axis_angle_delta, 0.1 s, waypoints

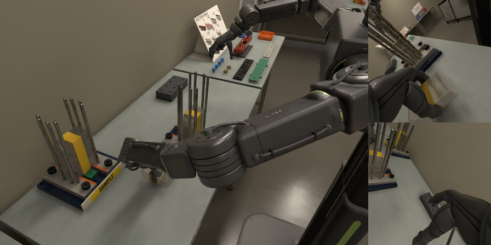R 503 -308 245, 0 0 -100, 92 40 0, 77, tips 13 -6 105, 20 84 105, 6 83 105, -9 34 55, -18 33 50. L 517 254 38, 0 0 -100, 12 99 0, 50, tips 13 -9 104, 20 -71 105, 5 -71 105, -8 -34 49, -18 -34 43. Base. Camera 214 734 691, 33 -72 -61, -91 -42 1

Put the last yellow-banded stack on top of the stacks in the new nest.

right position: -0.1 -0.1 0.0; rotation: -0.28 -0.24 -0.93 0.5; gripper: 7.7; thumb: 0.0 0.0 0.0; index: 0.0 -0.1 0.0; middle: 0.0 -0.1 0.0; ring: 0.0 0.0 0.0; little: 0.0 0.0 -0.1
left position: 0.0 0.0 4.0; rotation: -0.77 0.57 -0.29 0.1; gripper: 3.5; thumb: 0.1 -2.1 -0.3; index: -0.1 1.0 -0.1; middle: 0.0 1.1 -0.2; ring: 0.0 0.0 0.0; little: 0.0 0.0 0.0
base: -0.1 0.0 0.0
